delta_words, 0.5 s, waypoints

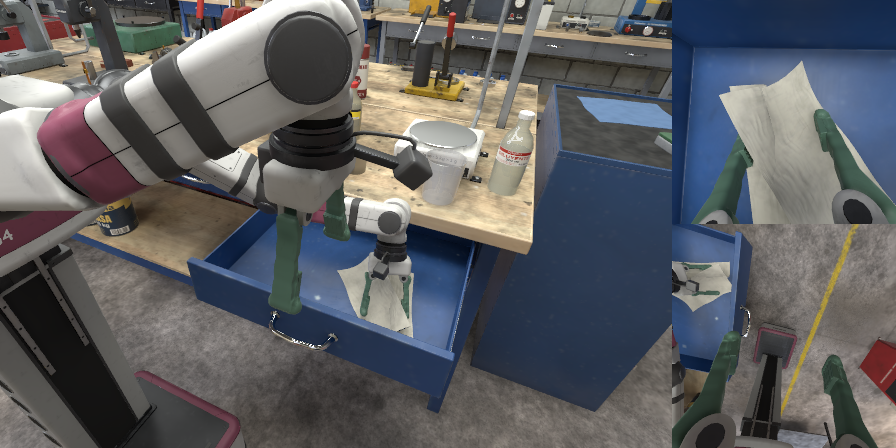R -15 255 283, 0 100 0, -41 0 -91, 100. L 124 629 543, -4 91 -41, -99 0 10, 72. Camera 1379, 2 59 80, 100 -3 0

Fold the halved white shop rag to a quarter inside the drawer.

R right 0 tipaway 0 L left 1 near 4 ccw 3 close 66
